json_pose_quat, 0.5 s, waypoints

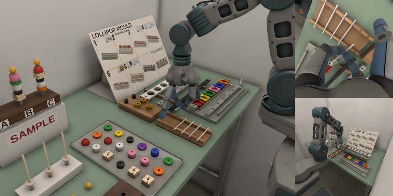R 519 43 927, -12 1 -99, 98 -14 -12, 0, tips 0 -9 157, 99 0 155, 0 9 157, -98 0 155. Base. Camera 143 758 1434, 51 -68 -52, -79 -62 4
{"arm": {"position": [0.519, 0.043, 0.927], "rotation": [0.044, -0.755, -0.653, 0.044], "gripper": 0.000, "thumb": [0.000, -0.009, 0.157], "index": [0.099, 0.000, 0.155], "middle": [0.000, 0.009, 0.157], "ring": [-0.098, 0.000, 0.155]}, "base": [0.000, 0.000, 0.000]}

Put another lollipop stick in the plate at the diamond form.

{"arm": {"position": [0.504, -0.070, 0.927], "rotation": [0.029, -0.907, -0.421, 0.022], "thumb": [0.000, -0.004, 0.154], "index": [0.098, 0.000, 0.156], "middle": [0.000, 0.000, 0.152], "ring": [-0.097, 0.000, 0.156]}}
